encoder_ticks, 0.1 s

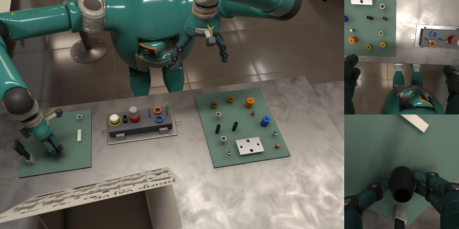R joints 106 95 -80 100 102 -83 -8, 496 -408 31, 0 0 -100, 80 60 0, 35, tips 0 -27 145, 12 25 147, -12 26 146. L joints 138 55 -61 92 -61 115 -12, 431 86 289, 0 0 -100, 0 -100 0, 126, tips 0 75 145, 12 -74 147, -12 -74 147. Torso joints 384. Base. Camera 979 -81 821, -56 9 -82, 16 99 1
3254,3133,1134,3181,3204,1100,1952,35,0,-27,145,12,25,147,-12,26,146,3615,2673,1354,3097,1356,3352,1914,126,0,75,145,12,-74,147,-12,-74,147,384,0,0,2048

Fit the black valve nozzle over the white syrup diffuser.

3259,3134,1139,3180,3207,1090,1951,21,0,-18,143,12,18,145,-12,19,145,3615,2674,1354,3098,1356,3352,1914,126,0,75,145,12,-74,147,-12,-74,147,384,0,0,2048
